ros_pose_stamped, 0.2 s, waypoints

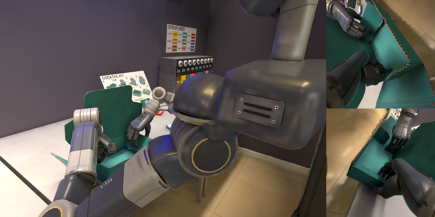R 551 -12 927, 4 5 -100, -7 100 5, 35, tips 16 22 124, 21 72 125, 4 73 125, -12 70 122, -28 70 109. L 534 205 931, 34 24 -91, -28 95 14, 0, tips 15 -38 124, 21 -51 126, 5 -50 125, -12 -47 120, -28 -49 110. Base. Camera -109 499 1368, 68 -66 -31, -69 -72 4
right_pose: {position: {x: 0.5510, y: -0.0121, z: 0.9268}, orientation: {x: -0.035, y: 0.999, z: 0.024, w: 0.019}}
right_gripper: {position: 0.0350}
right_thumb: {thumb_x: 0.0155, thumb_y: 0.0224, thumb_z: 0.1239}
right_index: {index_x: 0.0208, index_y: 0.0719, index_z: 0.1249}
right_middle: {middle_x: 0.0039, middle_y: 0.0728, middle_z: 0.1248}
right_ring: {ring_x: -0.0124, ring_y: 0.0705, ring_z: 0.1216}
right_little: {little_x: -0.0278, little_y: 0.0705, little_z: 0.1092}
left_pose: {position: {x: 0.5344, y: 0.2046, z: 0.9309}, orientation: {x: -0.127, y: 0.968, z: 0.099, w: 0.191}}
left_gripper: {position: 0.0000}
left_thumb: {thumb_x: 0.0154, thumb_y: -0.0383, thumb_z: 0.1239}
left_index: {index_x: 0.0212, index_y: -0.0509, index_z: 0.1256}
left_middle: {middle_x: 0.0045, middle_y: -0.0497, middle_z: 0.1254}
left_ring: {ring_x: -0.0115, ring_y: -0.0468, ring_z: 0.1200}
left_little: {little_x: -0.0277, little_y: -0.0493, little_z: 0.1096}
base: {forward: 0.0000, left: 0.0000, turn_left: 0.000}

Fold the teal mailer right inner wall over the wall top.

right_pose: {position: {x: 0.5509, y: -0.0153, z: 0.9241}, orientation: {x: -0.032, y: 0.999, z: -0.002, w: 0.016}}
right_gripper: {position: 0.0182}
right_thumb: {thumb_x: 0.0159, thumb_y: 0.0257, thumb_z: 0.1233}
right_index: {index_x: 0.0208, index_y: 0.0688, index_z: 0.1242}
right_middle: {middle_x: 0.0039, middle_y: 0.0699, middle_z: 0.1241}
right_ring: {ring_x: -0.0124, ring_y: 0.0680, ring_z: 0.1211}
right_little: {little_x: -0.0278, little_y: 0.0689, little_z: 0.1092}
left_pose: {position: {x: 0.5339, y: 0.2044, z: 0.9238}, orientation: {x: -0.124, y: 0.970, z: 0.100, w: 0.181}}
left_thumb: {thumb_x: 0.0201, thumb_y: -0.0723, thumb_z: 0.1059}
left_index: {index_x: 0.0183, index_y: -0.0292, index_z: 0.1149}
left_middle: {middle_x: 0.0044, middle_y: -0.0466, middle_z: 0.1236}
left_ring: {ring_x: -0.0116, ring_y: -0.0449, ring_z: 0.1185}
left_little: {little_x: -0.0276, little_y: -0.0493, little_z: 0.1097}
base: {forward: 0.0002, left: -0.0002, turn_left: -0.001}
